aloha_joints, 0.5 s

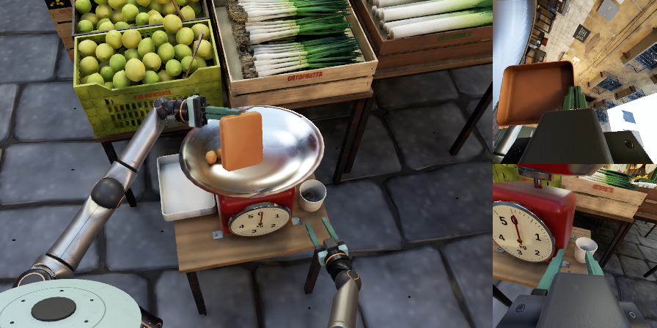R joints 105 42 -138 70 -145 -32 -118, 662 -206 724, 61 71 -34, 77 -63 8, 41. L joints 87 11 -20 24 122 -73 48, 674 87 1026, 25 -93 25, 45 35 82, 2. Torso joints 61. Camera 42 -389 1983, 45 32 -83, 56 -83 -1
[1.519, 0.191, -0.348, 0.414, 2.128, -1.278, 0.840, 0.03, 1.838, 0.735, -2.400, 1.215, -2.526, -0.554, -2.063, 0.52, 0.061]

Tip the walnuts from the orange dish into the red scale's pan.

[1.532, 0.300, -0.379, 0.544, 2.083, -1.383, 0.860, 0.00, 1.838, 0.735, -2.400, 1.215, -2.526, -0.554, -2.063, 0.52, 0.061]
